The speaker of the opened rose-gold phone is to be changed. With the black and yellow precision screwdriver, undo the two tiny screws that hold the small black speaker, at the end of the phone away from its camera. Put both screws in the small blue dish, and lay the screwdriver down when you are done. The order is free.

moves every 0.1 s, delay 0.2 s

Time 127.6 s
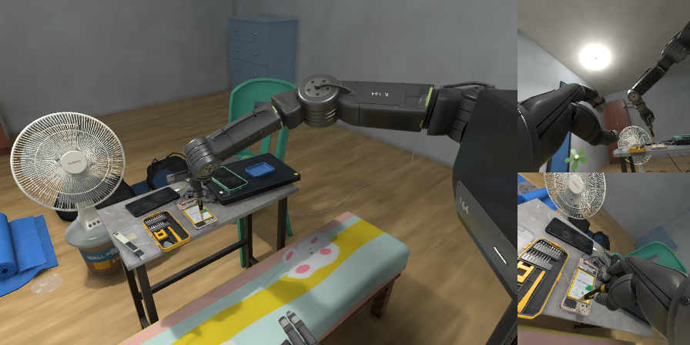C530 R457622433504600506464496593005t513530604i520548605m505549605r492536546l481535542e534553426 L515620332456518588543590502041t512487605i520434606m505434605r492466555l482467550e590611243

hold
hold
hold
R501497500
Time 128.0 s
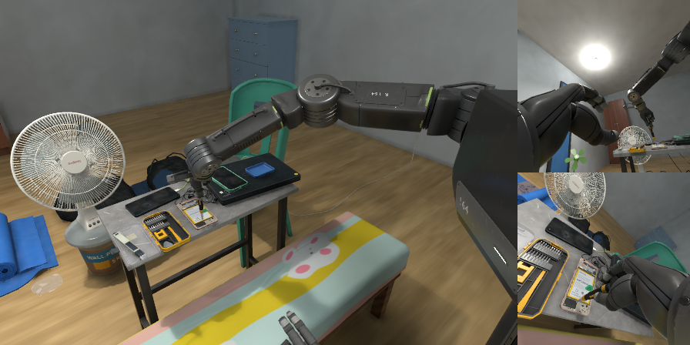C530 R457622433504600506464496593005t513531603i519548605m504549605r492536546l481535542e534553426 L515620332456518588543590502041t512487605i520434606m505434605r492466555l482467550e590611243

R501494500
R502494500t501515495i499491497m501492496
Rt500511496i499493497m501493497
R502498501
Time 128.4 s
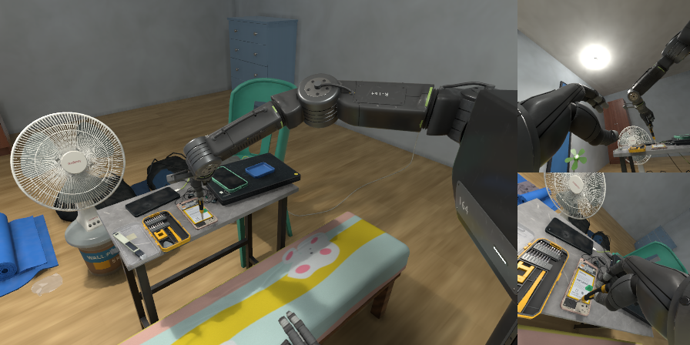C530 R457622433504600506464496593005t513531603i519548605m504549605r492536546l481535542e534552426 L515621332456518588543590502041t512487605i520434606m505434605r492466555l482467550e590611243

Rt500512496
Ri499493498
hold
hold
